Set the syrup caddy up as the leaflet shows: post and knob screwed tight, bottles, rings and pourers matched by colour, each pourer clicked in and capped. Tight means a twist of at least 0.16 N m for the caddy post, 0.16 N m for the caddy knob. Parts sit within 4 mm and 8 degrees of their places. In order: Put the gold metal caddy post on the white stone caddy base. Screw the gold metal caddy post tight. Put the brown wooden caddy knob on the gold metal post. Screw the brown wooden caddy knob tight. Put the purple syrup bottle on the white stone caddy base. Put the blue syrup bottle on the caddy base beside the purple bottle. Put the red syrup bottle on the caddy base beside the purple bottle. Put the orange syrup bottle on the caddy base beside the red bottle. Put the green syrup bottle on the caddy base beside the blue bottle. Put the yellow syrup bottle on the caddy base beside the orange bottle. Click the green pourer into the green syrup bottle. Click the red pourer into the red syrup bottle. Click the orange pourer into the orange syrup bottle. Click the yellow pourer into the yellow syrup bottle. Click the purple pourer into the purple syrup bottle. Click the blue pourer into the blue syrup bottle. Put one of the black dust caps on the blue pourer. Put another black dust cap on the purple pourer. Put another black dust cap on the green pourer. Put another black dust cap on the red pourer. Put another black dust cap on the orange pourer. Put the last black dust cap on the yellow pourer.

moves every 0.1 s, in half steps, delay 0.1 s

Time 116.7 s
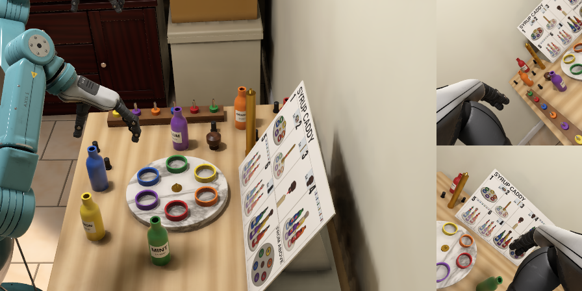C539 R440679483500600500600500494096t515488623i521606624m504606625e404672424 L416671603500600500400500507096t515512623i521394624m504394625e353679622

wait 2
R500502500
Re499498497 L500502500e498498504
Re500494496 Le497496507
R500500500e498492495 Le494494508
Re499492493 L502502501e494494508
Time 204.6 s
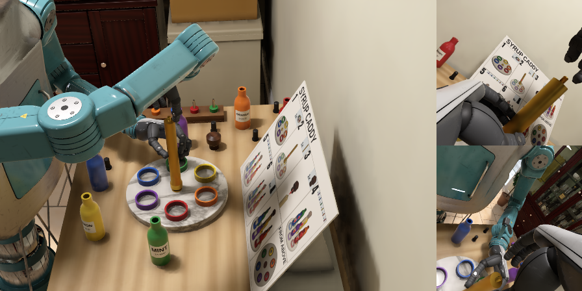C539 R466688512500600500438500579051t515514624i521579625m504580625e435647446 L466720513527505404404500473019t516469624i521435625m505434625e378718602

hold
hold
hold
R500506500
R502514501t500502500i500498500m500498500
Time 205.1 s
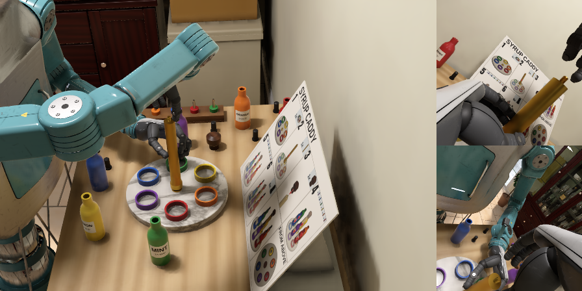C539 R466688512500600500438500579051t515514624i521579625m504580625e435647447 L466720513527505404404500473019t516469624i521435625m505434625e378718602

R503526499t500504500i500497500
R501536498t500502500i500498500m500498500
R500538500t500504500i500497500m500498500
R499534502t501512498i500492499m500495499
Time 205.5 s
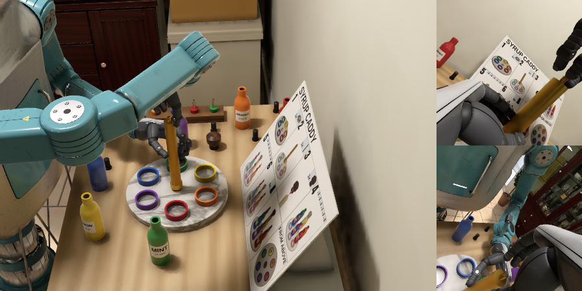C539 R466694512500600500438500579046t515516624i521577625m504578625e435651446 L466720513527505404404500473019t516469624i521435625m505434625e378718602

R499530502t500504500i500496500m500495500
R500528500t500508499i500494499m500496499
R500522500t499498501i500500501m500499501
R501516503t500503500i500497500m500499500
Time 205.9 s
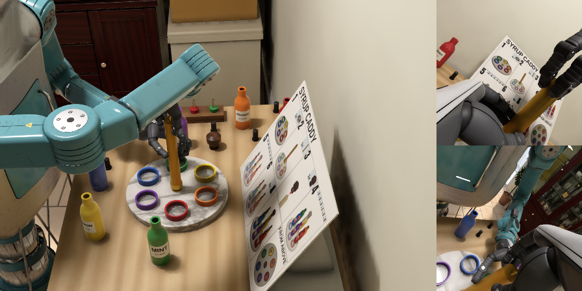C539 R466700512500600500438500579034t516523624i521572625m504573625e435654446 L466720513527505404404500473019t516469624i521435625m505434625e378718602

R501508503t501511498i500492499m500495499
Rt500499500i500501500m500498500
hold
Rt499492501i500505501
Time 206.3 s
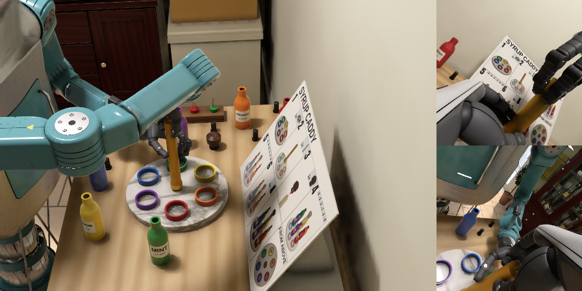C539 R466702512500600500438500579027t516527624i521568625m504570625e435655446 L466720513527505404404500473019t516469624i521435625m505434625e378718602

R500500500t500496501
Rt500504500i500495500m500495500
hold
Rt500506500i500494500m500495500
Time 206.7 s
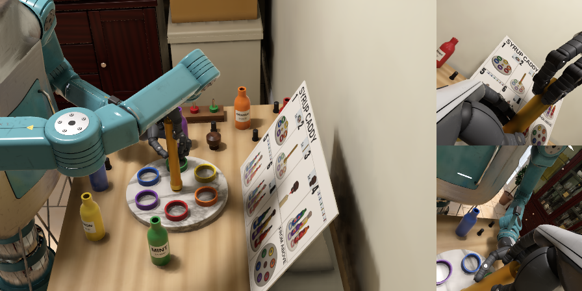C539 R466702512500600500438500579029t515524624i521569626m504569625e435655446 L466720513527505404404500473019t516469624i521435625m505434625e378718602

Rt500504500i500495500m500495500
Rt500504500i500495500m500495500
Rt500504500i500494500m500495500
Rt500503499i500497499m500499499
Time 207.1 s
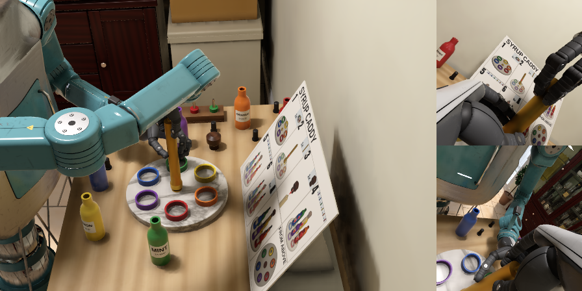C539 R466702513500600500438500579020t515528625i521563626m504564626e435655446 L466720513527505404404500473019t516469624i521435625m505434625e378718602

Rt501511497i500493497m500497498
Rt501518494i499489496m501495497
Rt501513496i499492497m500495498
Rt501513496i499491497m500495498
Lt502483495m499506497
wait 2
Lt501491498i500506499m500503499
Lt500499500i500499500m501500500
Lt500501500m501499501
Lt500501499i500498499m501498500
Lt500501500i500498500m500498500
Lt500502500i500497500m500497500
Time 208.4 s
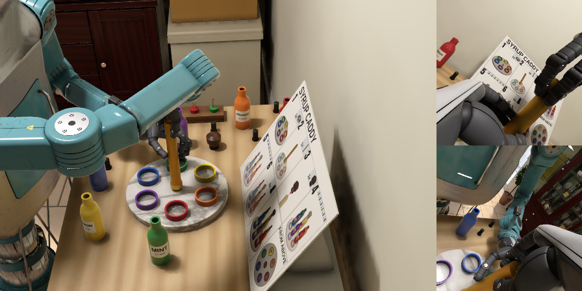C539 R466702512500600500438500579017t516530624i521562625m504563625e435655446 L466720514527505404404500473024t516472624i521433625m505433625e378717602

Lt500507500i500495500m500495500
hold
Rt500513496m501494498 Lt499505500m499498500
Rt500515496i499490497
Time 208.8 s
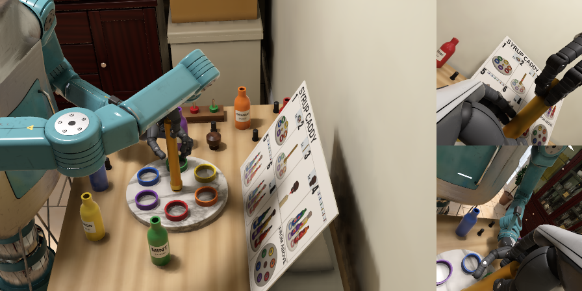C539 R466702512500600500438500579017t516530624i521562625m504563625e435655446 L466720514527505404404500473034t516478624i521428625m505428625e378717602

Rt500514496i499491497
Rt500513496m500495498
Rt500515496i500490497m500494498
Rt501517495i500489497
Rt501519494i499488496m501493497
Rt500513496i499492497m501495498
R500500500500508500500
R499500502500516500500t500514496i499491497m500494498
R500500500500526500500t500513496i499492497m500495498e500492467
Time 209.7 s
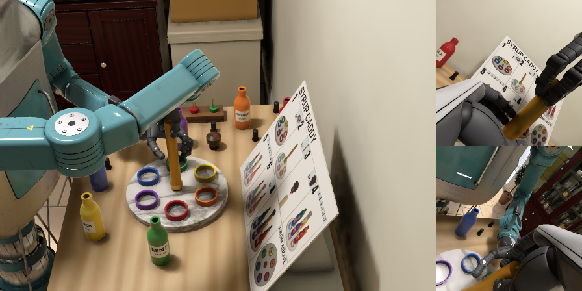C539 R466702513500600500440500580017t515530624i521562625m504563625e435655445 L466720514527505404404500473036t515479624i521428625m504428625e378717602

R500500500500534500500i499492498
R502500501500536500500
R502500501502536501500t501515496i500491498m500494498 L500500500
R502500501500538500500t501514496
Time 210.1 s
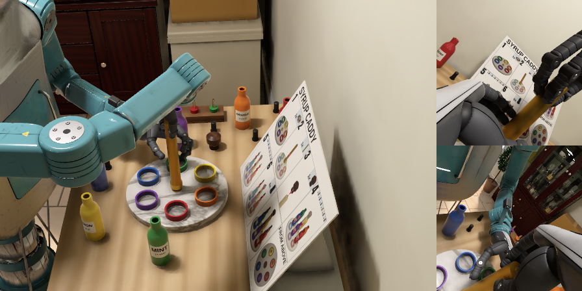C539 R466702513500600500459500591017t515530624i521562625m504563625e435654437 L466720514527505404404500473036t515479624i521428625m504428625e378718602

R502500501500538500500t501516495i499490497
R500500500500536500500t502518494i499489496m501493497
R500500500501536498500t502519494e494478471
R500500500500536500500t502516496i499491497m501494498
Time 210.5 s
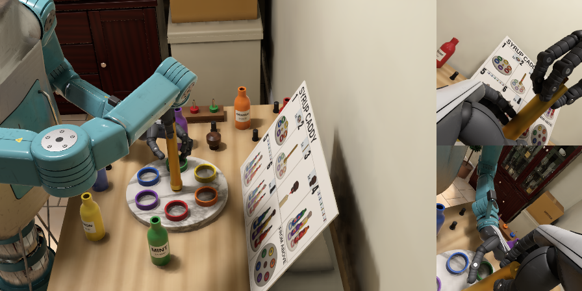C539 R466702513500600500485500599017t515530624i521561625m504563625e434653430 L466720514527505404404500473036t515479624i521428625m504428625e378718602

R500500500500538500500t502514496i499492497
R500500500500538500500t502513496i499493497m500495498
R500502500500536500500
R500502500500536500500e493462492
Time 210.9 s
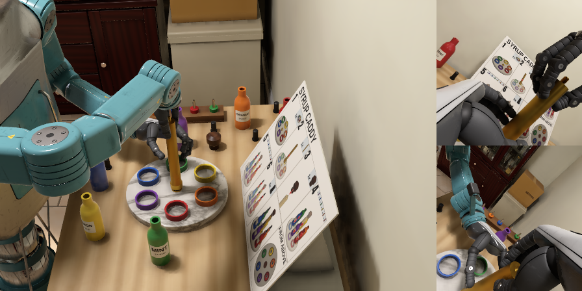C539 R466702513500600500513500599017t515530624i521561625m504563625e433647426 L466720514527505404404500473036t515479624i521428625m504428625e378718602

R502500501500538500500
R502500501500538500500
R500500500502536501500i499492498
R500500500502536501500e493458510
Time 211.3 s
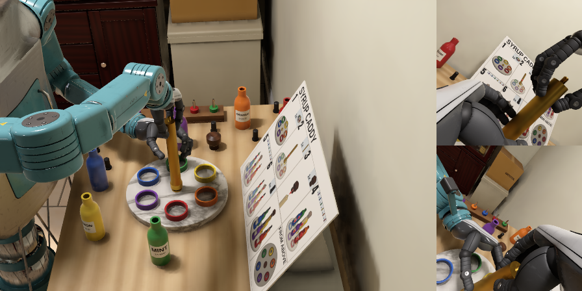C539 R466702514500600500542500591017t515530624i521561625m504563625e431637426 L466720514527505404404500473036t515479624i521428625m504428625e378717602

R500500500500538500500
R502500501500538500500
R502500501499536502500
R500500500499530502500
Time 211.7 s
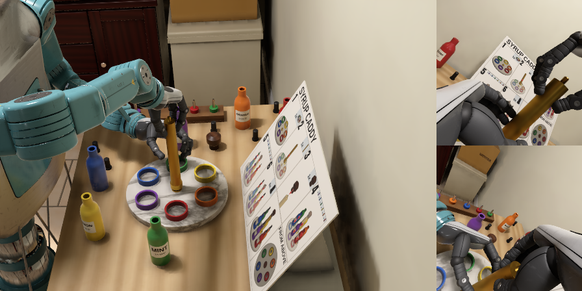C539 R467702514501600500562499579017t515530624i521561625m504563625e430631428 L466720514527505404404500473036t515479624i521428625m504428625e377717602

R500500500500522500500
R500500500500512500500
hold
hold
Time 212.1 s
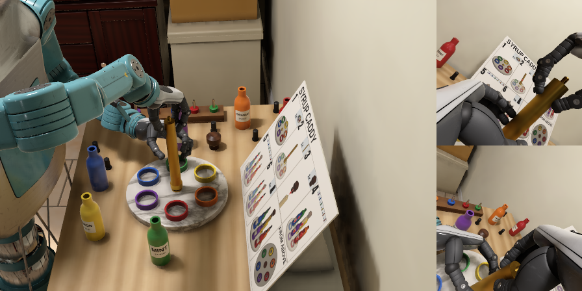C539 R467702514500600500574500567017t515530624i521561625m504564625e430630430 L466720514527505404404500473036t515479624i521428625m504428625e377717602

R500500500500508500500
R500500500500518500500
R500500500500528500500e499488517
R500500500500534500500
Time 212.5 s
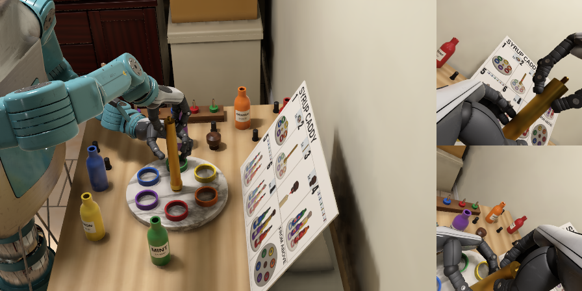C539 R467702514500600500578500563017t515530624i521561625m504564625e430629431 L466720514527505404404500473036t515479624i521428625m504428625e378717602

R500500500498536499500
R500500500498538499500t503513496i499491497m500494498
R500500500500538500500i499492497
R501500498500538500500i499491497e505506522
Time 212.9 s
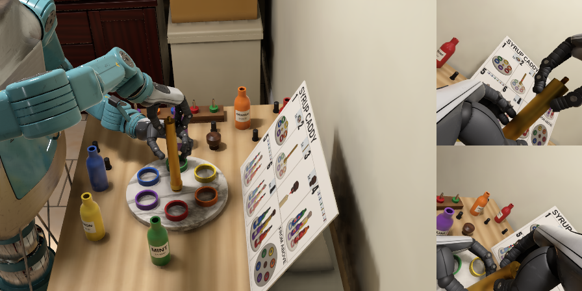C539 R467702514500600500592500540017t515530624i521561625m504564625e430627436 L466720514527505404404500473036t515479624i521428625m504428625e378718602

R500500500500538500500t502512497i499492497e510524520
R500500500500538500500e514538517
R500500500500538500500t501514496i499490497m501494498e514548517
R500500500500538500500t502516495i500489496m501493497e514552517
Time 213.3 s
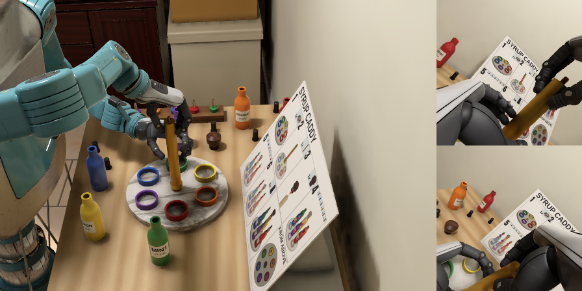C539 R467702514500600500599500513017t516531624i521562625m503563625e432632440 L466720514527505404404500473036t515479624i521428625m504428625e378718602

R500500500500538500500t501514496i500490497m501494498e511552523
R500500500500538500500t502516495i499489496m501493497e510552527
R500500500498538499500t502518494i499488496m500492497e506552529
R500500500498538499500t502515496i499490497m500493498
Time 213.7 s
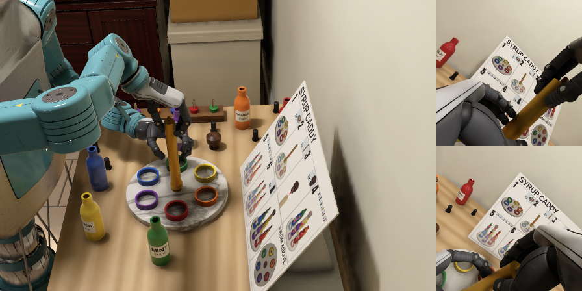C539 R468702514500600500599500485017t516531624i522561625m504563625e435643445 L466720514527505404404500473036t515479624i521428625m504428625e378717602

R500500500500538500500t502517494i499489496m500492497
R498500499500538500500t502515496i499490497m501493498
R498500499499538502500t501513496i499492497m501494497
R500500500500538500500t501515496i499490497e497498534
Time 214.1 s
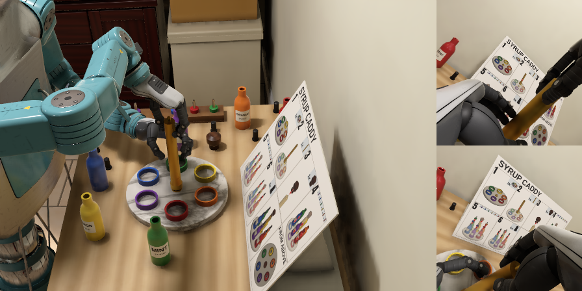C539 R468702514500600500591500458016t516531624i522561625m504563625e435648452 L466720514527505404404500473036t515479624i521428625m504428625e378717602

R500500500500538500500t501517495i499489496m500492497
R498500499500536500500t502518494i499488496
R498500499500530500500t502516495i499490496
R498500499500522500500t502518494i498488496m501492497
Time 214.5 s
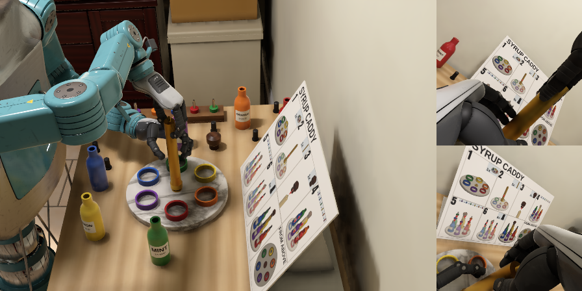C539 R468702514500600500576500435016t516531624i522561625m504563625e435648459 L466720514527505404404500473036t515479624i521428625m504428625e378718602

R498500499500512500500
hold
Rt501517494i499488496
hold
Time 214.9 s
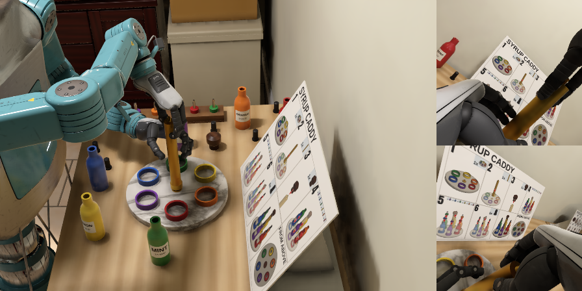C539 R468702513500600500568500427016t516531624i521562625m504563625e434649461 L466720514527505404404500473036t515479624i521428625m504428625e378718602

hold
Rt500509497i500494498m500496498
Rt500500501i499500500m500499500
Rt500499500i500501500m500501500
Rt500499500i500502500m500502500
Rt500498500i500502500m500502500
R500500500t500497500i500502500m500503500
Rt499491500i499509500m500508500
Rt499489500i499513499m500510500
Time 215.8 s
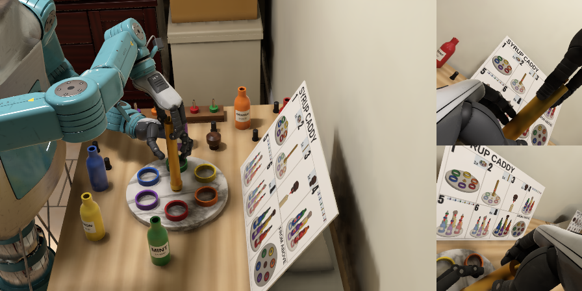C539 R468702513500600500569500427024t516527624i521566626m504567626e434649461 L466720514527505404404500473036t515479624i521428625m504428625e378718602

Ri500510500
Ri500504500
hold
Ri500499500
hold
R500498496
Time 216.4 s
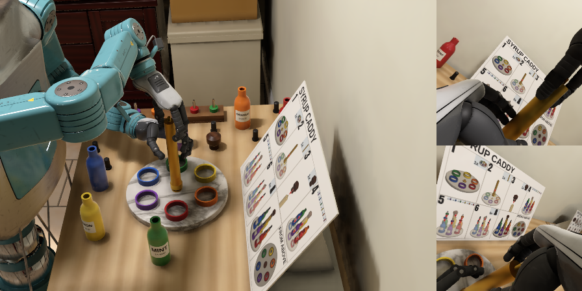C539 R468702513500600500569500427044t515517624i521577626m504576626e434649461 L466720514527505404404500473036t515479624i521428625m504428625e378718602

R498498495500490500500
R499500497500472500500
R500500500500448500500
R500500500500426500500e505482436
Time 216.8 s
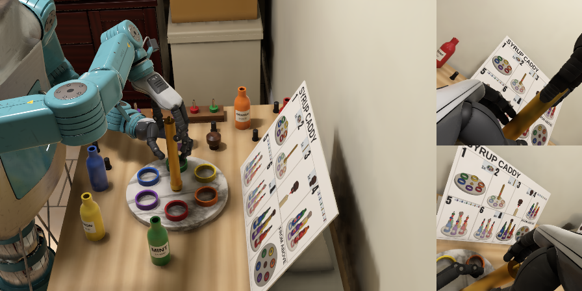C539 R468702513500600500578500438044t515517624i521577626m504576626e435649458 L466720514527505404404500473036t515479624i521428625m504428625e378718602

R500500500500412500500
R498500499500408500500e502514415
R500500500500408500500
R501502498500410500500
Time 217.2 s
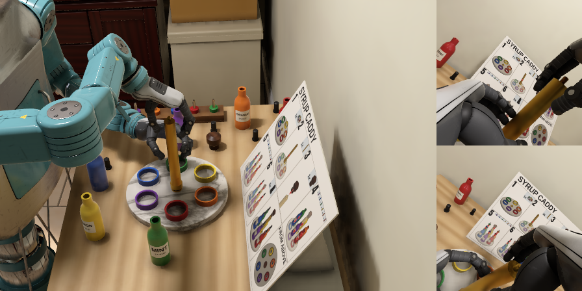C539 R468702513500600500600500496044t515517624i521576626m504576626e435648443 L466720514527505404404500473036t515479624i521428625m504428625e378718602

R500500500500408500500
R500500500501408503500
R500500500501408503500e488508450
R501500498502408501500
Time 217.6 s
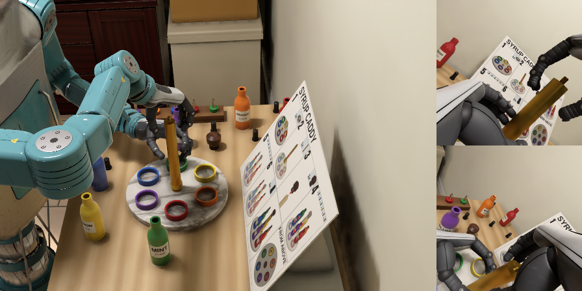C539 R467702513500600499580500560044t515517624i521576626m504576626e433651428 L466720514527505404404500473036t515479624i521428625m504428625e378718602

R501498498502410501500
R502498501502412501500
R502500501500410500500
R502502501500408500500e510528544
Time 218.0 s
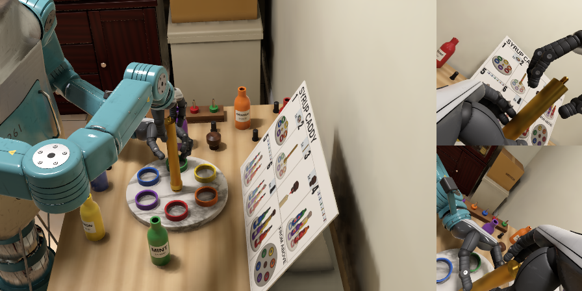C539 R467702513500600500519500598044t515517624i521576626m504576626e432656425 L466720514527505404404500473036t515479624i521428625m504428625e378718602

R499502502500408500500
R499500502500408500500e512502578
R499502502500414500500e511480582
R499498502500432500500
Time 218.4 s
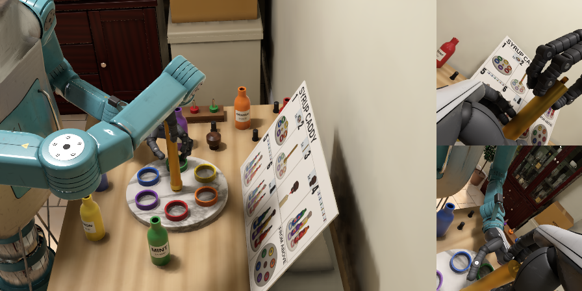C539 R467702513500600500462500592044t515517624i521576626m504576626e434659435 L466720514527505404404500473036t515479624i521428625m504428625e378717602

R500500500500456500500t500505500i500495500m501494500
R500500496499480497500
R498500495t500505500i500495500
hold
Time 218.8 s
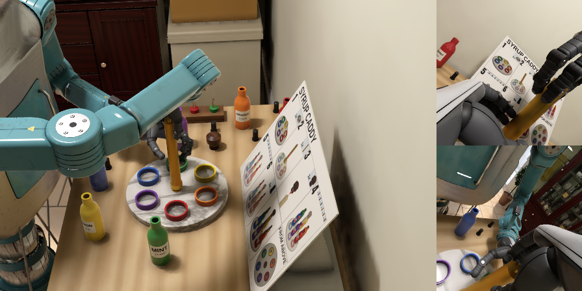C539 R466702513500600501438500578036t515521624i521572626m504571626e435656446 L466720514527505404404500473036t515479624i521428625m504428625e378717602

Rt500508499i500494499m500497499
Rt499500500i500499500m499500500
Rt499500500
Rt500500501i500499500m500498500
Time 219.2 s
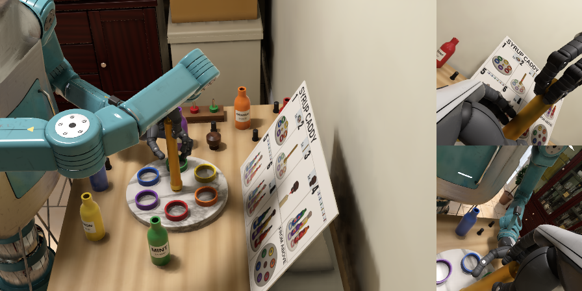C539 R466702513500600500438500579030t515524624i521569625m504570625e435656446 L466720514527505404404500473036t515479624i521428625m504428625e378717602

Rt500504500i500495500m500495500
Rt500505500
Rt500506500i500496500m500495500
Rt500505500i500495500m500495500
Rt500499500i500495500m500495500
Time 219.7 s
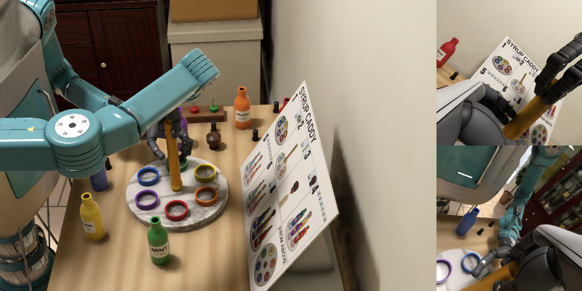C539 R466702513501600500438500579021t515528625i521565625m504565625e435656446 L466720514527505404404500473036t515479624i521428625m504428625e378717602

Rt500504499i500498499m500499499
Rt501512496i500494497m500498498
Rt502520493i500491496m500496497
Rt502520493i500489496m501494497
Ri499488496
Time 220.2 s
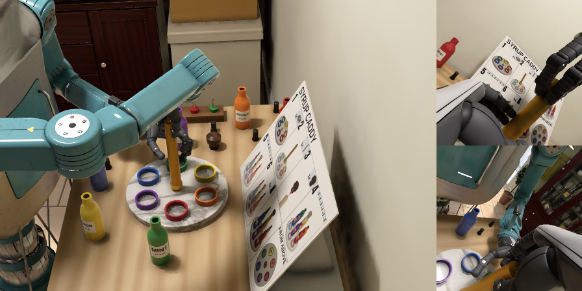C539 R466702512501600500438500579018t515530624i521563625m504563625e435656446 L466720514527505404404500473036t515479624i521428625m504428625e378717602

Rt501518495
hold
Rt501518494
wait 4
R497498501
hold
hold
R497498501499508502500
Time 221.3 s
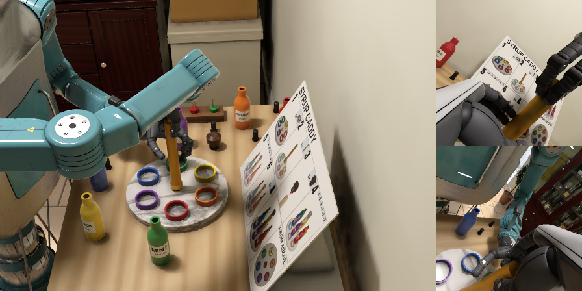C539 R466702512501600500438500579017t515531624i521563625m504563625e435656445 L466720514527505404404500473036t515479624i521428625m504428625e378717602

R499498502501516503500
R499498502502526501500e500494467
R497498501501534498500
R497500501500538500500
